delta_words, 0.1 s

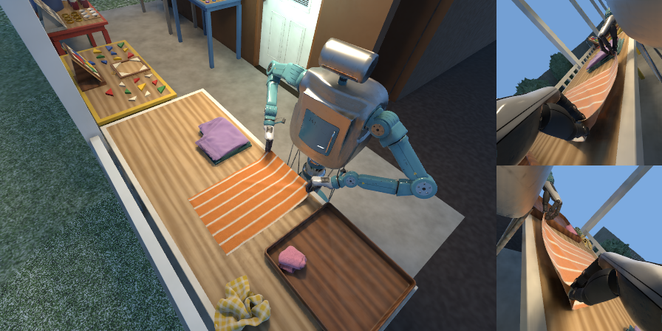R 160 1101 1035, -4 95 -30, -12 -30 -95, 0, tips 15 40 125, 21 52 126, 4 52 127. L 361 1103 760, -33 94 5, 93 33 -15, 0, tips 14 -38 125, 22 -48 125, 3 -48 126. Base. Camera 1970, 3 77 64, 100 -4 0

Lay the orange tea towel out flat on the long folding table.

R right 9 down 23 away 8 tipaway 0t504530486i498480491m501488494 L right 9 down 24 away 3 ccw 1 tipright 1t505472488i497516493m501509495
